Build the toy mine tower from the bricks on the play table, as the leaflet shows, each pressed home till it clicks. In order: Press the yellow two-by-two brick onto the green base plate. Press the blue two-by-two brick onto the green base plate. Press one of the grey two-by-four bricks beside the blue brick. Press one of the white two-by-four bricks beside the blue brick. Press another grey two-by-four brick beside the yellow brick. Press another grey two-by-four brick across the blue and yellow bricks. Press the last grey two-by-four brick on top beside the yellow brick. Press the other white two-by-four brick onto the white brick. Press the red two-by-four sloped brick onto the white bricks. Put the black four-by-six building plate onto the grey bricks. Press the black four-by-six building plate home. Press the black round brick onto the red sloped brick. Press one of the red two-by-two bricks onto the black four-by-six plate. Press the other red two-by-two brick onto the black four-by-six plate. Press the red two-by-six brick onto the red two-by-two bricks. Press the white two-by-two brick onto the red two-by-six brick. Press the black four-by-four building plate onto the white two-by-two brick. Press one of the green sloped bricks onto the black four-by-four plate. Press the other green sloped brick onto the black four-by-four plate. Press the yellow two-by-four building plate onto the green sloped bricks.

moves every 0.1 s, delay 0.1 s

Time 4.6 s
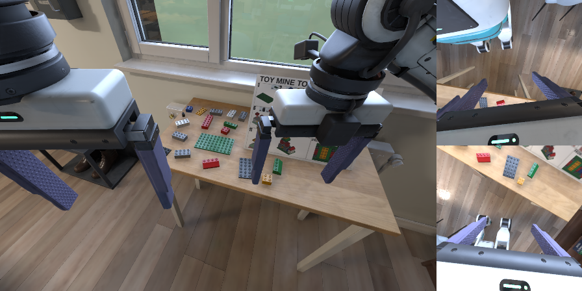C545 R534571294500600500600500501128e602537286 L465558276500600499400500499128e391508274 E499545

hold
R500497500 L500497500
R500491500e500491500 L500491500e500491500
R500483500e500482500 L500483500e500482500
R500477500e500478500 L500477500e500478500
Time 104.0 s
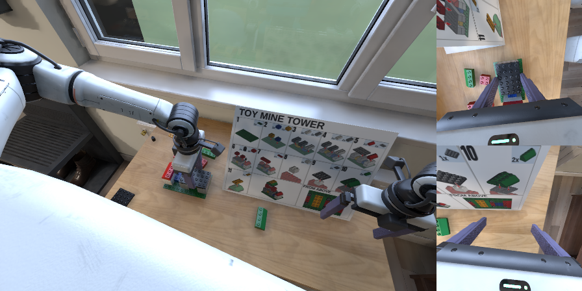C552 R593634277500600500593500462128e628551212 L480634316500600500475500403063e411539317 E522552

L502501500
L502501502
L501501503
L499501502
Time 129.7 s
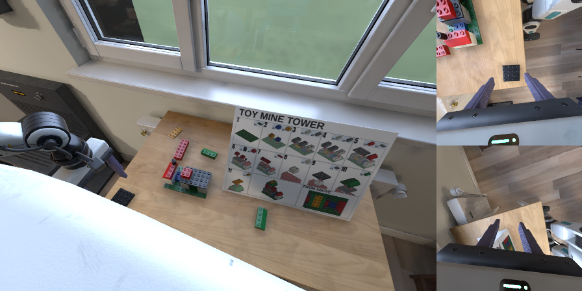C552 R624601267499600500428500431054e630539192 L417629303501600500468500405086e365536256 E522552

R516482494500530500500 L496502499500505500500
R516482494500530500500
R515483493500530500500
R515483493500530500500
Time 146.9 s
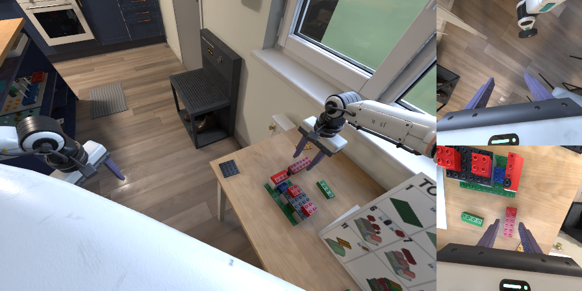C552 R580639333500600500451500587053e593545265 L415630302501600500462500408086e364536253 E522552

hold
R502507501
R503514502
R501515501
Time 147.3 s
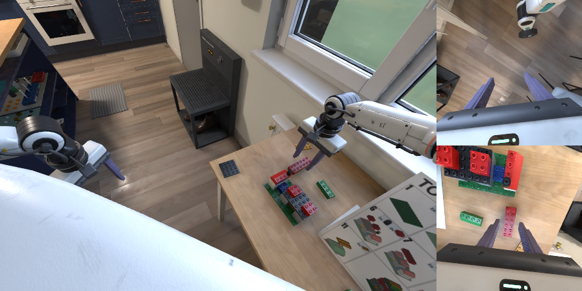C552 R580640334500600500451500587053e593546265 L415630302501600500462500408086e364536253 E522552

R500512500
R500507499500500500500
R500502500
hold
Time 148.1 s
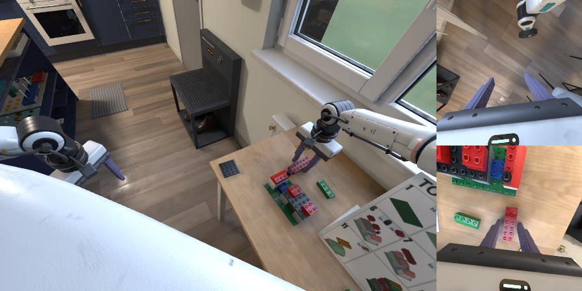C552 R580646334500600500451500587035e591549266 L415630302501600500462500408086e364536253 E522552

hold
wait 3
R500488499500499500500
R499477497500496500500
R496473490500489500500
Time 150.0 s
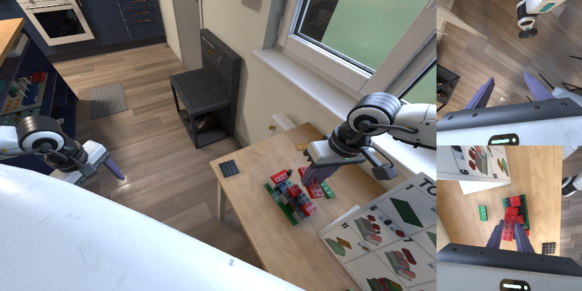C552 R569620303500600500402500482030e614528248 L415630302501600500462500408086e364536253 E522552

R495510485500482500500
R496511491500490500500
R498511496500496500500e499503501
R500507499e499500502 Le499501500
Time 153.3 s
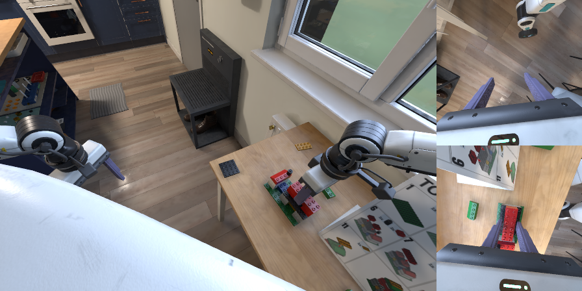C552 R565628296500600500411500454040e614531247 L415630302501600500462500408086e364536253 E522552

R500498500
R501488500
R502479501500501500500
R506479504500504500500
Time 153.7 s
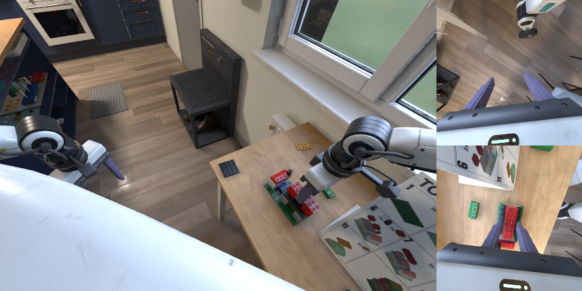C552 R565624296500600500411500454040e615530246 L415630302501600500462500408086e364536253 E522552

R512484507500508500514
R525487514500515500500
R537489519500521500500
R545489520499523500500
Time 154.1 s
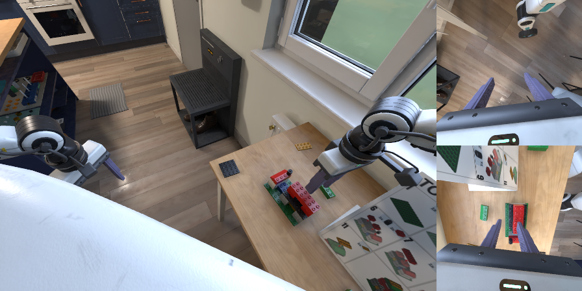C552 R574617300500600500404500471054e617527243 L415630302501600500462500408086e364536253 E522552

R549487520500524500500e504494493
R549487516500525500500
R550488510500525499500
R549489501500525499500
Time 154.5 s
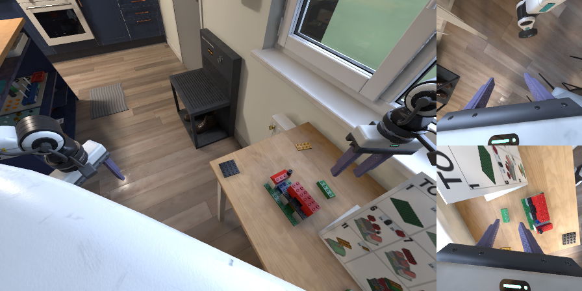C552 R595612308499600499400499509054e619525240 L415630302501600500462501408086e364536253 E522552

R548489492500525499500
R546493486501525499500
R545500481500525500500
R543511475500524500500
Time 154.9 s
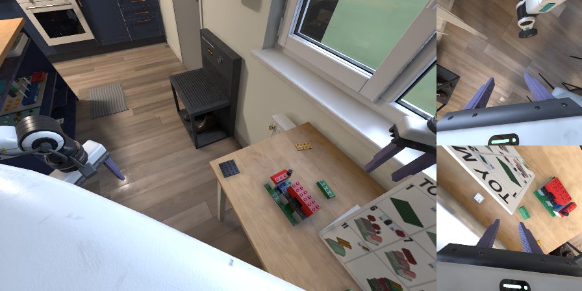C552 R616608303499600500411499546054e623525231 L415630302501600500462500408086e364536253 E522552

R540520471500523499500
R534526469500521499500e509508474
R528530470500520500500e507508477
R524535470500519500500
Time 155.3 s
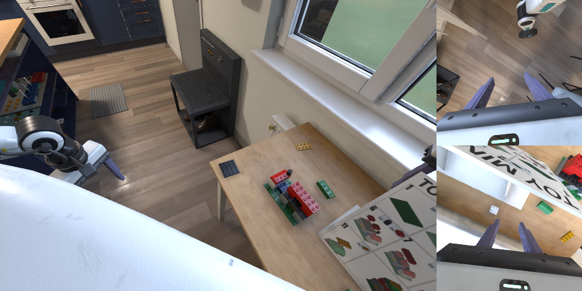C552 R633617290499600500433499574054e628528219 L415630302501600500462501408086e364536253 E522552

R521538472500517499500
R514540479500512500500
R509539487500508500500
R504524494
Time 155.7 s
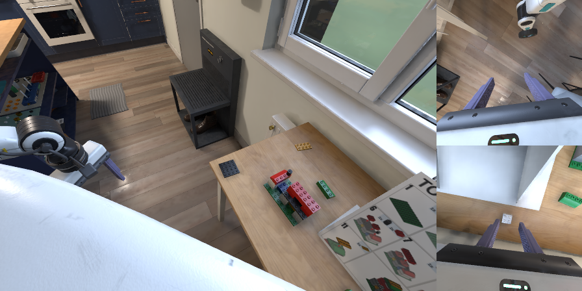C552 R641635279499600500451499587054e630534212 L415630302501600500462500408086e364536253 E522552

R501507499
hold
hold
R499507501
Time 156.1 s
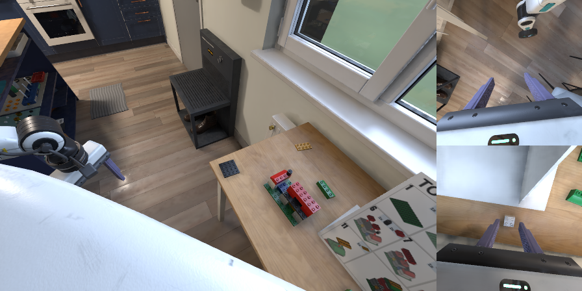C552 R641639278499600500453499588054e629537213 L415630302501600500462500408086e364536253 E522552

R498515500
R499516499
R500513499
R499508500
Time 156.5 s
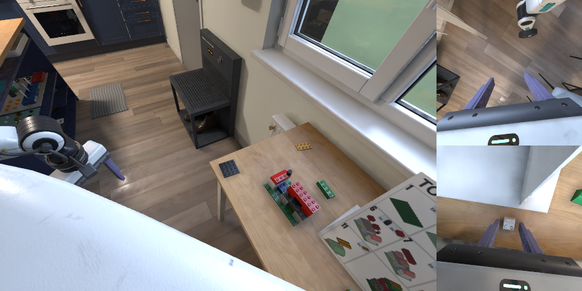C552 R641644278499600500453499588054e629539214 L415630302501600500462500408086e364536253 E522552

hold
hold
R500499500500500500464
hold
hold
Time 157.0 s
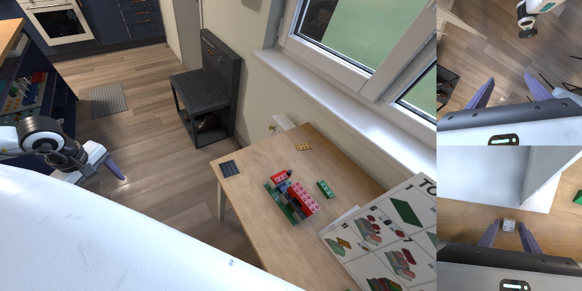C552 R641646278499600500453499588054e629540215 L415630302501600500462500408086e364536253 E522552

hold
hold
hold
hold
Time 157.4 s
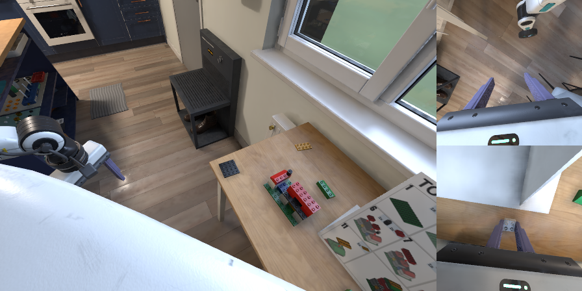C552 R641646278499600500453499588030e629539215 L415630302501600500462500408086e364536253 E522552

hold
R500489502
R499478507
R494476519
R489479532e494491527
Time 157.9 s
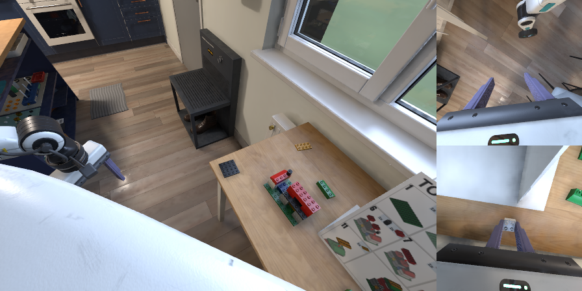C552 R640639281500600501453499588030e629538214 L415630302501600500462501408086e364536253 E522552

R485484542
R480488547
R476490546500501499500
R473489544
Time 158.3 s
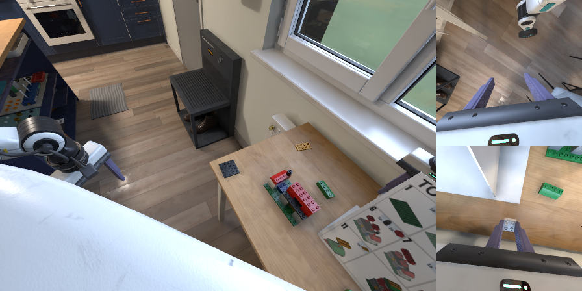C552 R633633300499600500453500588030e625536229 L415631302501600500462500408086e364536253 E522552

R468490540
R462492535
R457493529500500500500
R454493522
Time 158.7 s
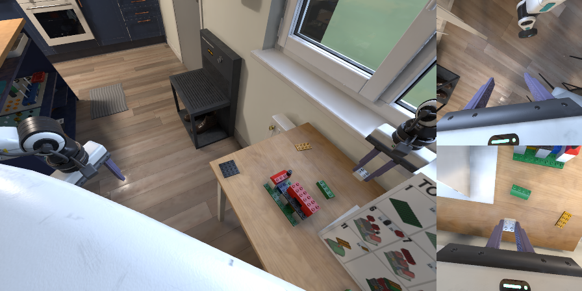C552 R617629316500600500453500588030e616536245 L415631302501600500462500408086e364536253 E522552

R452493510
R451492498
R453492488e500485499
R454492481500501501500
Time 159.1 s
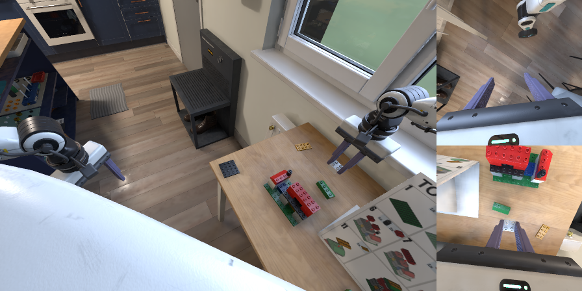C552 R596625320501600500453500588030e611533251 L415631302501600500462500408086e364535253 E522552

R456491474
R459491468
R462491465
R465492464
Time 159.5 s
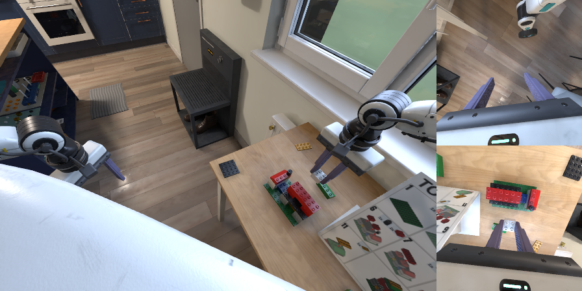C552 R576621307500600501454499589030e613527248 L415630302501600500462500408086e364536253 E522552

R471496470
R479502478
R488506487e498498502
R495507494
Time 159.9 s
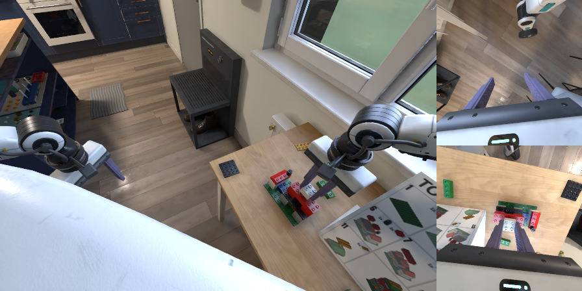C552 R565620295500600500454500589030e614524247 L415630302501600500462500408086e364536253 E522552

hold
hold
hold
R501500501
hold
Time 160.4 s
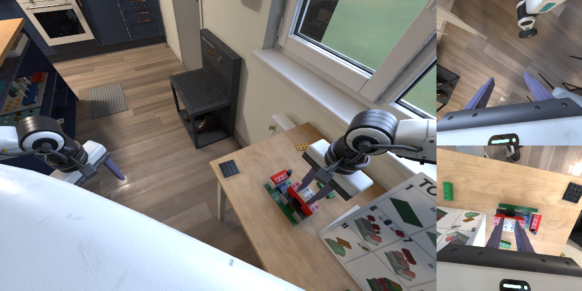C552 R564622295500600500454500589030e613524247 L415630302501600500462500408086e364536253 E522552

hold
R501500500
hold
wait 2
R500502500
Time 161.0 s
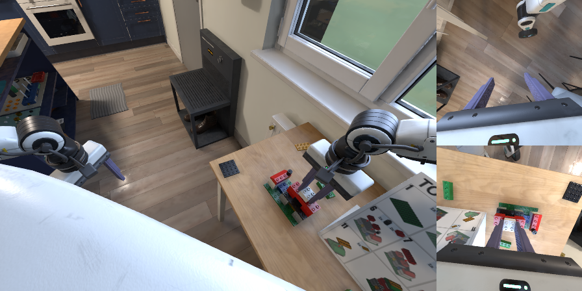C552 R565622295500600500454500589030e614524247 L415630302501600500462500408086e364536253 E522552

R500503500
R500504500
R500506500
R500508500
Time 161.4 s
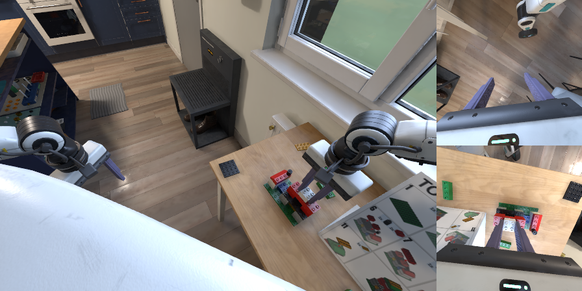C552 R565622295500600500454500589030e614524247 L415630302501600500462501408086e364536253 E522552

R500509500
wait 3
R500504500
R500501500500500500515
R500500500500500500510
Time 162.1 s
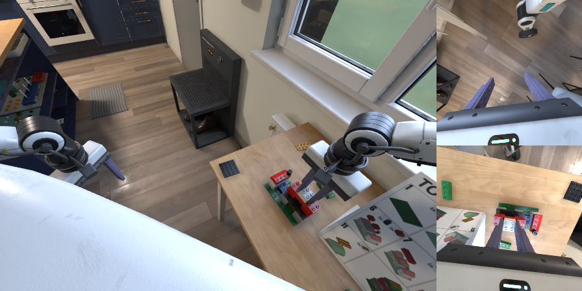C552 R565623295500600500454500589030e614525248 L415630302501600500462501408086e364536253 E522552

hold
hold
hold
hold
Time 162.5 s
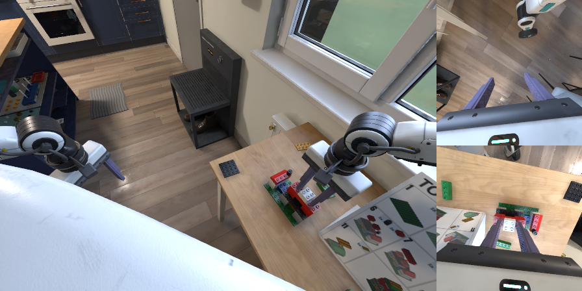C552 R565623295500600500454500589040e613525247 L415630302501600500462500408086e364536253 E522552

R500498500
R500489499
R500480498
R505481491
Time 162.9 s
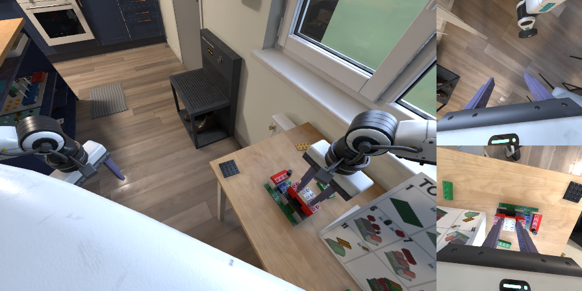C552 R565621295500600500454500589040e614524247 L415630302501600500462500408086e364536253 E522552

R511486482
R519490471
R524491462
R526491456
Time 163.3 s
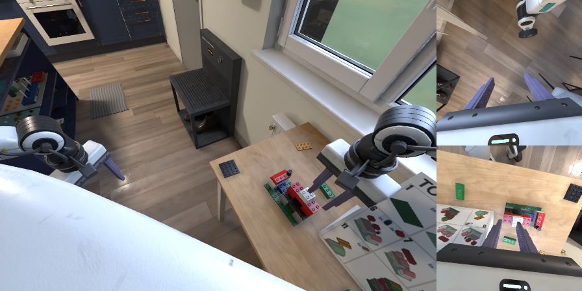C552 R570614287500600501454499589040e619520237 L415630302501600500462500408086e364536253 E522552

R526490455e519499447
R525491457e515501446
R522492462
R516492472
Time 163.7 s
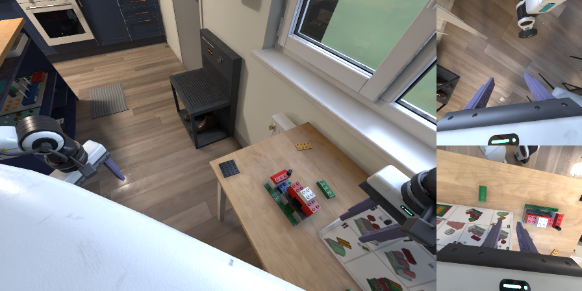C552 R581610268499600501454499589040e628520213 L415630302501600500462500408086e364536253 E522552

R511493483
R506496492
hold
R500500500
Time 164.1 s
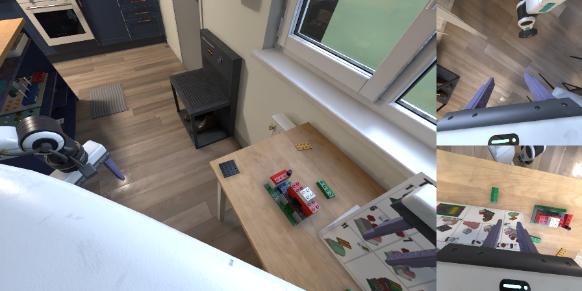C552 R586607259499600501454499589040e630523200 L415630302501600500462500408086e364536253 E522552

hold
B500500499
B500500494
B501500485
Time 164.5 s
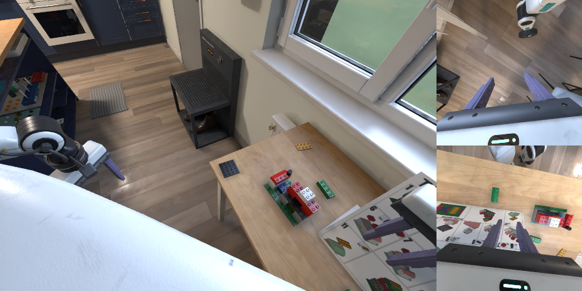C552 R586607259500600500454500589040e630523201 L415630302501600500462500408086e364536253 E522552

B501500474
L501500501 B501500463
R500500499 B502500453
B503500445
